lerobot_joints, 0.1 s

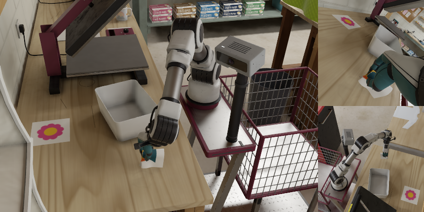R joints -53 41 11 81 -29 92 151, 637 347 92, 0 -1 -100, 17 -99 1, 8, tips 16 40 122, 21 62 124, 4 65 124, -13 63 122. Camera 786 1201 925, -18 -80 -58, -98 21 1
{"j1.pos": -52.7, "j2.pos": 40.6, "j3.pos": 10.7, "j4.pos": 80.7, "j5.pos": -28.6, "j6.pos": 91.6, "j7.pos": 150.7, "grip.pos": 8, "thumb_x.pos": 15.8, "thumb_y.pos": 40.4, "thumb_z.pos": 121.7, "index_x.pos": 20.8, "index_y.pos": 61.7, "index_z.pos": 124.2, "middle_x.pos": 4.4, "middle_y.pos": 65.5, "middle_z.pos": 124.2, "ring_x.pos": -12.6, "ring_y.pos": 63.1, "ring_z.pos": 121.6}

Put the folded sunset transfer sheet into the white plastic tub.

{"j1.pos": -52.7, "j2.pos": 40.0, "j3.pos": 10.7, "j4.pos": 80.0, "j5.pos": -28.5, "j6.pos": 92.8, "j7.pos": 150.1, "grip.pos": 4, "thumb_x.pos": 15.8, "thumb_y.pos": 43.2, "thumb_z.pos": 121.2, "index_x.pos": 20.8, "index_y.pos": 59.2, "index_z.pos": 123.7, "middle_x.pos": 4.4, "middle_y.pos": 64.3, "middle_z.pos": 124.3, "ring_x.pos": -12.6, "ring_y.pos": 61.1, "ring_z.pos": 121.6}
